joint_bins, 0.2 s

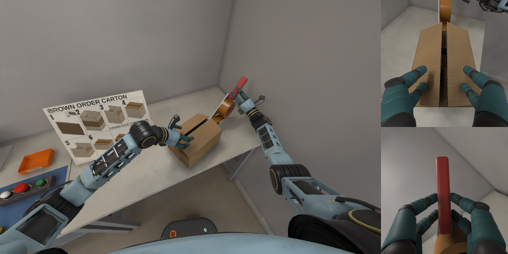R joints 31 20 1 50 138 -42 19, 712 -330 1058, 90 37 24, 43 -56 -71, 15, tips 18 -16 129, 19 15 130, -19 16 131, -19 -15 130. L joints 30 29 -48 117 40 -66 97, 477 -13 1008, 43 -56 -71, -79 -61 0, 66, tips 19 42 131, 19 -40 131, -19 -43 132, -19 41 131. Torso joints 789. Base. Head -6 50. Camera 130 -10 1484, 64 -7 -77, -10 -99 0

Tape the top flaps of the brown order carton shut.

133 123 131 113 129 121 121 0 128 128 128 128 128 128 128 128 128 128 128 128 124 128 126 123 125 135 125 175 128 132 128 128 122 128 128 124 128 128 136 128 128 128 128 128 128 128
